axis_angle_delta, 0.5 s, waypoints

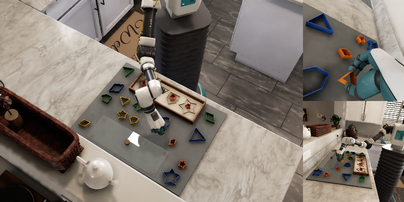R 615 -371 79, 1 -1 -100, 95 30 0, 24, tips 15 27 124, 24 67 125, 6 66 125, -9 40 61, -21 40 55. Base. Camera 1363 -679 1642, -50 18 -85, 33 94 1

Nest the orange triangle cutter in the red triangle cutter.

position: -9.2 3.7 0.1; rotation: 0.02 0.03 1.00 18.1; gripper: 0.9; thumb: 0.0 1.0 -0.2; index: -0.1 -0.6 -0.2; middle: 0.0 -0.5 -0.2; ring: -0.1 0.0 -0.3; little: 0.0 0.1 -0.3
base: 0.0 0.0 0.0
